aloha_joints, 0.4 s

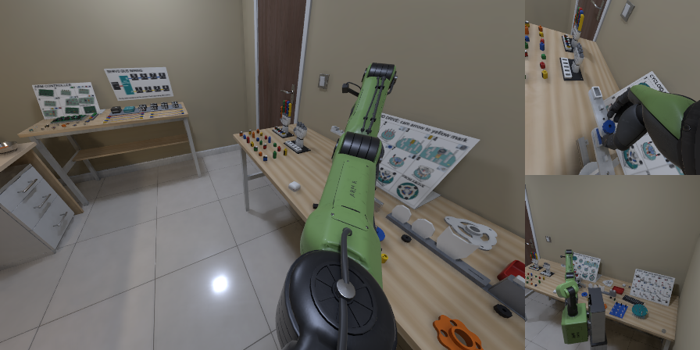R joints 94 87 35 -93 -6, 124 -841 242, 0 9 -100, 14 -99 -9, 33, tips 15 22 125, 24 71 126, 6 71 125, -10 40 66. Torso joints 531. Base. Head -60 35. Camera 94 -77 504, 41 -71 -57, -87 -50 0
[1.638, 1.512, 0.614, -1.631, -0.100, 0.35, 0.015, 0.022, 0.125, 0.024, 0.071, 0.126, 0.006, 0.071, 0.125, -0.010, 0.040, 0.066, 0.531, 0.000, 0.000, 0.000, -1.047, 0.612]

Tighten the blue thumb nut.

[1.946, 1.503, 0.562, -1.616, -0.637, 0.35, 0.014, 0.022, 0.125, 0.024, 0.071, 0.126, 0.006, 0.071, 0.125, -0.010, 0.040, 0.066, 0.531, 0.000, 0.000, 0.000, -1.047, 0.613]
